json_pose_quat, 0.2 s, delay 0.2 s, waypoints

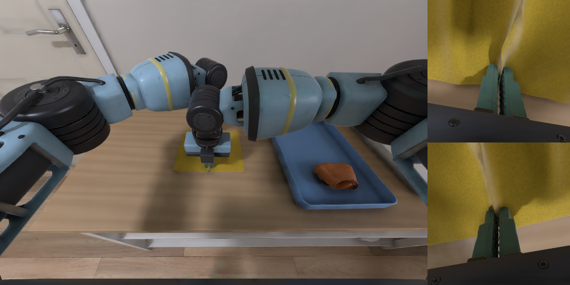R 481 14 774, 5 0 -100, -3 -100 0, 4. L 615 9 775, -5 -1 -100, 3 100 -1, 5. Base. Head 0 49. Camera 237 0 1148, 66 0 -75, 0 -100 0
{"right": {"position": [0.481, 0.014, 0.774], "rotation": [0.000, 1.000, -0.016, 0.026], "gripper": 0.004}, "left": {"position": [0.615, 0.009, 0.775], "rotation": [0.024, -0.014, -1.000, 0.003], "gripper": 0.005}, "base": [0.000, 0.000, 0.000], "head": [0.000, 0.849]}

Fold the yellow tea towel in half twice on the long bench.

{"right": {"position": [0.482, 0.012, 0.779], "rotation": [0.003, 1.000, -0.014, 0.026], "gripper": 0.000}, "left": {"position": [0.616, 0.010, 0.780], "rotation": [0.027, -0.014, -1.000, 0.002], "gripper": 0.000}, "head": [-0.013, 0.846]}
